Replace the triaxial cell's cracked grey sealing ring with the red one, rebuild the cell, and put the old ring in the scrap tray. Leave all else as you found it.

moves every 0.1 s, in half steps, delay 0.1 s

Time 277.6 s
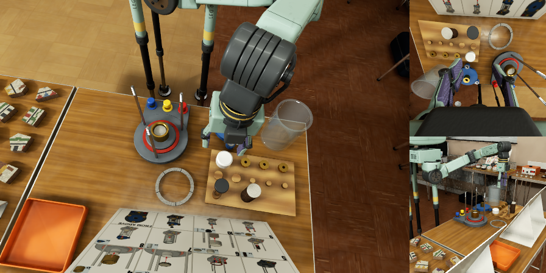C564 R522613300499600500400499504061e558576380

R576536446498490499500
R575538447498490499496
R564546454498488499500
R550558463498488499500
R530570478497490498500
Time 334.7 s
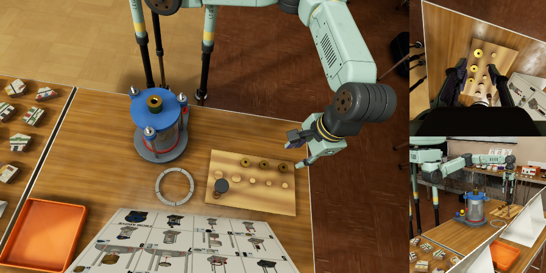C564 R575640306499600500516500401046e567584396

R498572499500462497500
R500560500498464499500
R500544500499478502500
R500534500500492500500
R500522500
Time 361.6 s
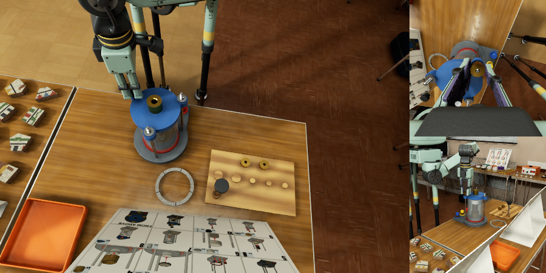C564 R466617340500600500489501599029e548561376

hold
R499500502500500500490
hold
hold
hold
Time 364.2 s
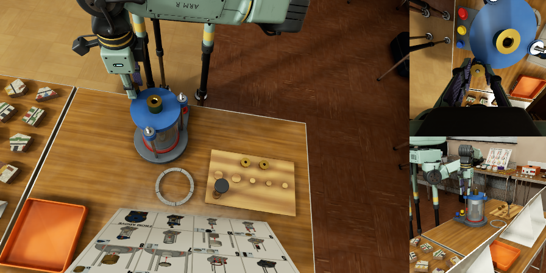C564 R465617340500600500497500400028e549577366

R502500504501614498500e500498500
R503500502501614498500e500500500
R502500501501614498500e500500500
R502500501501610498500e500500500
R502500501501612498500e500500500
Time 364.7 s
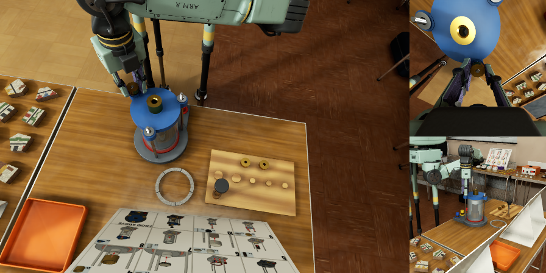C564 R465617340500600500414500449028e550577366

R502500501500612497500e500498500
R502500501498612499500e500498500
R502500501498612499500e499506494
R502500501501610498500e500502497
R502500501501608498500e497512490
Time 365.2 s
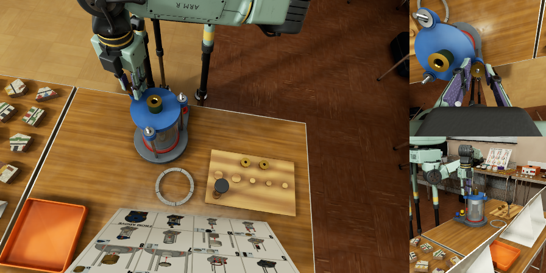C564 R466617340500600500411500545028e550578366

R502500501498588499500
R500500503498564499500
R499500502500534500500
hold
R500500503500502500500
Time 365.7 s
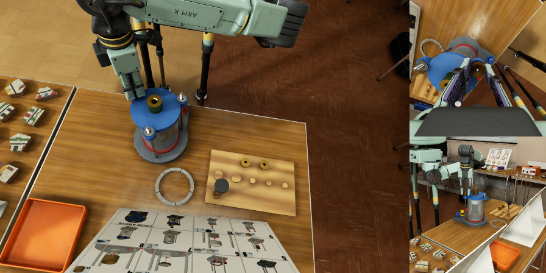C564 R466617340500600500460500592028e549583362

hold
R500500503500500500514
hold
R500498500
hold
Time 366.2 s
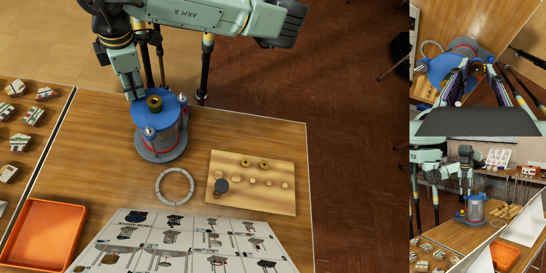C564 R466617340500600500461500592037e549583362

hold
hold
R500500500500496500500
R500500500500478500500
R500500500500454500500
R500500500500424500500e503454528
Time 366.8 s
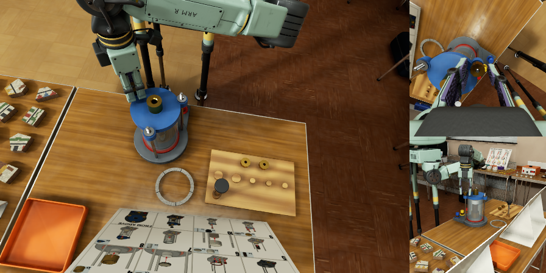C564 R466617340500600500459500591042e549583363

R500500500500404500500
R500498500500392500500
R500498500500390500500
R500500500499390502500e500466523
R500500500499388502500e502494507
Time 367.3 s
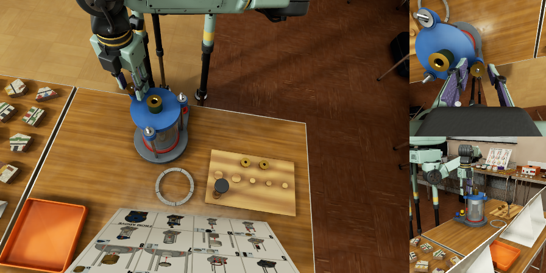C564 R465617340501600500404501527042e549569371

R500500500499390502500e502510497
R500500500500388500500e500506497
R500500500500392500500e500500500
R502500501500388500500e502498501
R503500500500388500500e502498504
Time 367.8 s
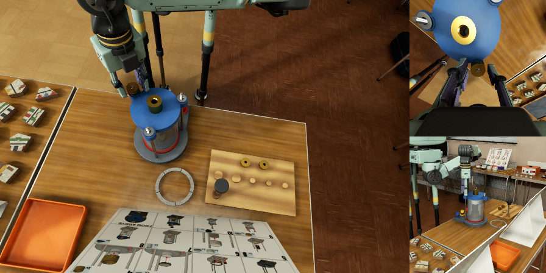C564 R465617340500600500425500433042e549568371

R501502498500388500500e502500501
R500500500500390500500e501506496
R499500502499392502500e500496503
R500500500499390502500e501494506
R500500500500390500500e500500500
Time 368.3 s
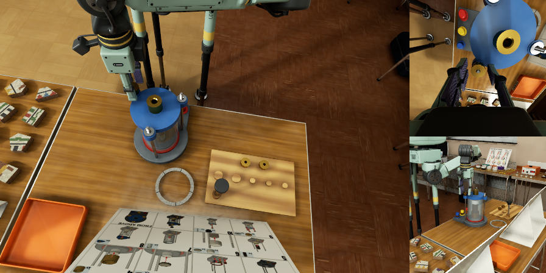C564 R466617340500600500516500401042e549568372

R500500500500390500500e501508496
R500500500500390500500e500504497
R500500500500388500500e500500500
R500500500500390500500e499496502
R500502500500390500500e500496503
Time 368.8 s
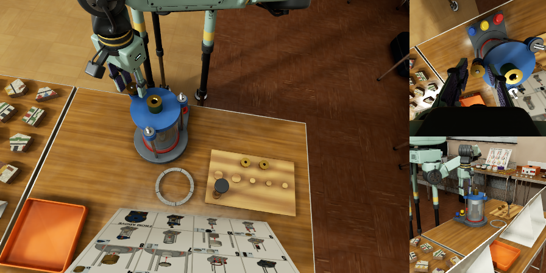C564 R466617340500600500592500460042e549568372

R500500500500390500500e502498501
R500500500500388500500e501506496
R500500500500392500500e501508496
R500500500500390500500e500496503
R500500500500390500500e500494503
